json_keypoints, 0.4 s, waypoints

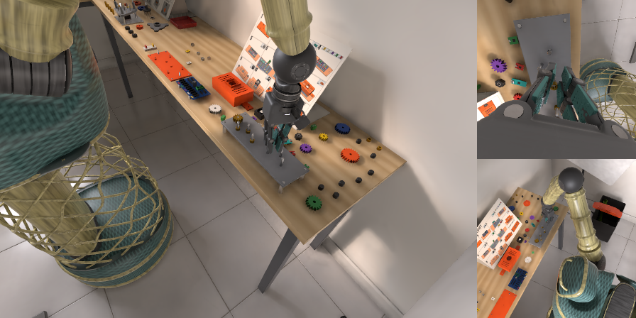R 502 -484 110, -1 0 -100, -92 38 1, 14. Base. Camera 128 -789 568, 42 50 -75, 81 -58 7
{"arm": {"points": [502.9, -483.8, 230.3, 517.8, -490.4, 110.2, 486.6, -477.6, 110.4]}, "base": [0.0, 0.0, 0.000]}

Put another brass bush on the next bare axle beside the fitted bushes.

{"arm": {"points": [502.9, -483.6, 221.7, 511.8, -487.7, 101.7, 493.3, -480.1, 101.7]}}
